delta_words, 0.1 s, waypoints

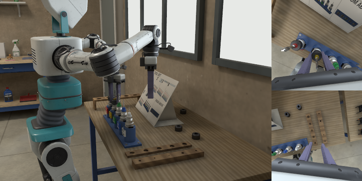R 61 287 1100, 0 100 0, -6 0 -100, 40. L -129 436 1517, 0 100 0, 82 0 -57, 41. Base. Camera 580, 0 24 97, 100 1 0

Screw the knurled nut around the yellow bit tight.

R right 1 up 1 tipaway 0 L right 0 cw 38 close 10 B500500500
